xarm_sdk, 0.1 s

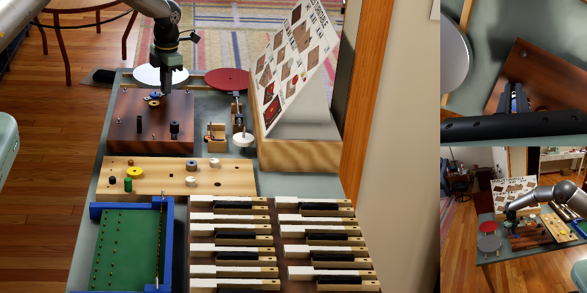R 489 458 827, -1 0 -100, 50 -87 -1, 7. Base. Camera 542 -1275 1673, 5 86 -51, 100 -4 5
arm.set_servo_cartesian([488.7, 457.9, 826.5, -179.7, 0.3, 29.8])
arm.set_gripper_position(53)
base.move(0.0, 0.0, 0.0)

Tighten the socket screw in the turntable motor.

arm.set_servo_cartesian([489.2, 454.4, 826.5, -180.1, 0.1, 0.8])
arm.set_gripper_position(0)
base.move(0.0, 0.1, 0.0)
